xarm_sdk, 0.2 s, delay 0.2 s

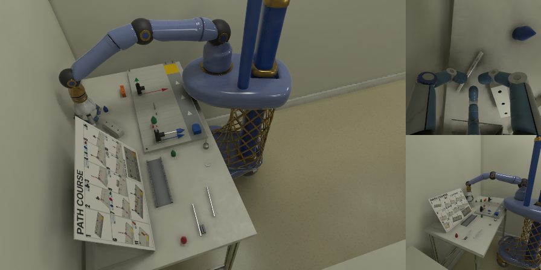R 612 313 27, -1 0 -100, -100 -7 1, 21, tips 0 -20 132, 15 9 131, -15 9 132. Base. Camera 69 1065 868, 4 -64 -77, -100 -5 -1
arm.set_servo_cartesian([612.0, 313.2, 26.6, 179.5, 0.0, -85.7])
arm.set_gripper_position(127)
arm.move_thumb(0.0, -20.4, 131.8)
arm.move_index(15.4, 9.0, 131.4)
arm.move_middle(-15.1, 9.0, 131.7)
base.move(0.0, 0.0, 0.0)

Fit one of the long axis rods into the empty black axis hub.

arm.set_servo_cartesian([613.3, 311.0, 20.7, 179.5, 0.0, -85.7])
arm.set_gripper_position(141)
arm.move_thumb(0.0, -19.6, 132.9)
arm.move_index(17.7, 10.0, 132.7)
arm.move_middle(-17.4, 9.9, 133.0)
